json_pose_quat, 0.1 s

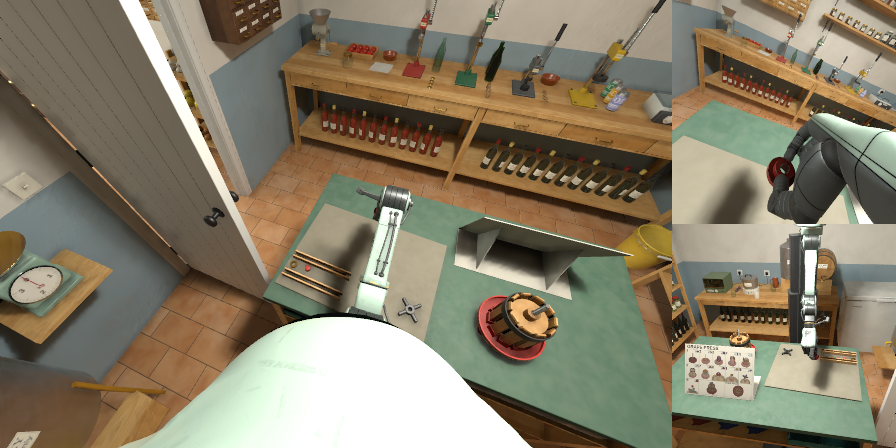R 713 -146 203, 11 18 -98, 86 -51 0, 13, tips 23 33 129, 23 77 131, 8 54 75, -14 52 67. Base. Camera 104 2 944, 59 2 -80, 3 -100 0
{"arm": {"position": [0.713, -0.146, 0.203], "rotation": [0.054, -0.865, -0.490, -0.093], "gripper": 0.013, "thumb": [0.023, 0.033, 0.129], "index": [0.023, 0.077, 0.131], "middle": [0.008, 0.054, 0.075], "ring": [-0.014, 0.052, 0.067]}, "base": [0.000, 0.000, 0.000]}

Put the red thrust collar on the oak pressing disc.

{"arm": {"position": [0.672, -0.197, 0.210], "rotation": [0.055, -0.876, -0.470, -0.089], "gripper": 0.000, "thumb": [0.025, 0.045, 0.123], "index": [0.025, 0.064, 0.125]}}
